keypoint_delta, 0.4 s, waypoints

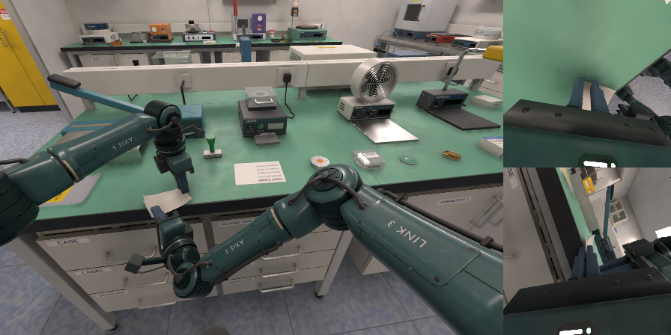R -235 414 367, -62 0 79, 13 -99 10, 2. L -190 406 451, 2 100 1, 61 0 -80, 14. Head -8 37. Camera 1269, 0 60 80, 100 0 0

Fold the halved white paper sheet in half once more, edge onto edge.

R509477508494491496507510506 L500511499500500499500500498
